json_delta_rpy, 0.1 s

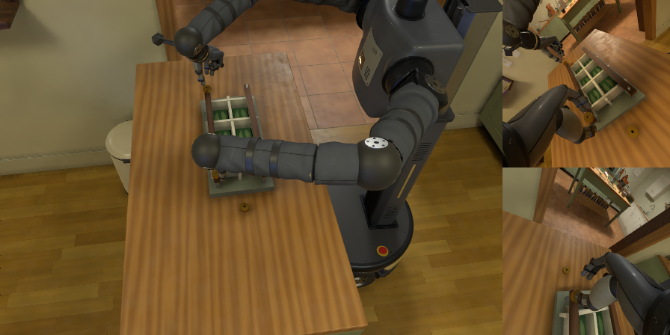R 585 -75 117, 0 0 -100, -39 -92 0, 33, tips 15 23 125, 24 71 126, 6 71 125, -10 41 65, -21 39 60. L 543 292 122, 0 0 -100, 1 100 0, 33, tips 15 -23 124, 23 -71 125, 6 -71 126, -10 -40 66, -21 -39 60. Base. Camera 512 916 930, -4 -61 -79, -100 7 0

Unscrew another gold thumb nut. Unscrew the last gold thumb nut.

{"right": {"position": {"x": -0.6, "y": 5.3, "z": -0.9}, "rotation": {"roll": -0.1, "pitch": -0.1, "yaw": -3.7}}, "left": {"position": {"x": 4.2, "y": -4.1, "z": -1.2}, "rotation": {"roll": 0.0, "pitch": 0.0, "yaw": -4.7}}}
